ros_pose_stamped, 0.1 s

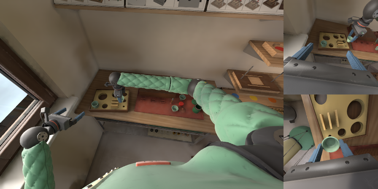R 678 27 146, 0 0 -100, 97 -24 0, 55. L 532 296 286, 78 -37 -50, -43 -90 0, 110. Base. Head -13 52. Camera 133 -16 866, 59 -14 -79, -22 -97 0
right_pose: {position: {x: 0.6775, y: 0.0267, z: 0.1460}, orientation: {x: -0.786, y: -0.618, z: 0.002, w: 0.001}}
right_gripper: {position: 0.0545}
left_pose: {position: {x: 0.5319, y: 0.2965, z: 0.2860}, orientation: {x: 0.846, y: -0.193, z: 0.485, w: 0.111}}
left_gripper: {position: 0.1100}
base: {forward: 0.0000, left: 0.0000, turn_left: 0.000}
head: {pan: -0.226, tilt: 0.909}

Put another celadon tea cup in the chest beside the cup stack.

right_pose: {position: {x: 0.6879, y: 0.0732, z: 0.1468}, orientation: {x: -0.786, y: -0.618, z: 0.000, w: 0.001}}
right_gripper: {position: 0.0511}
left_pose: {position: {x: 0.5318, y: 0.2967, z: 0.2860}, orientation: {x: 0.845, y: -0.193, z: 0.486, w: 0.111}}
head: {pan: -0.224, tilt: 0.908}
